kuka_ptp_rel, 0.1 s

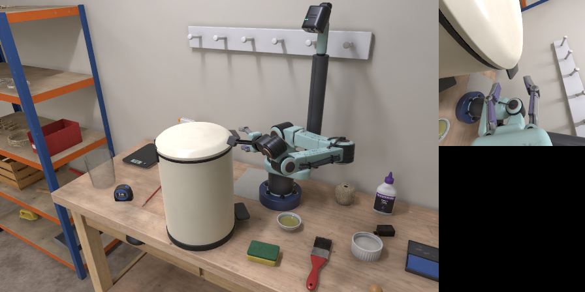R joints -62 79 -98 98 60 96 114, 238 -41 365, -60 -75 -29, -18 -22 96, 46. Camera 1059 379 806, -76 -47 -45, -51 86 -4

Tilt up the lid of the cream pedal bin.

PTP_REL {A1 -0.85, A2 -3.82, A3 4.09, A4 2.02, A5 3.06, A6 -3.53, A7 1.84}
GRIP(33.2)
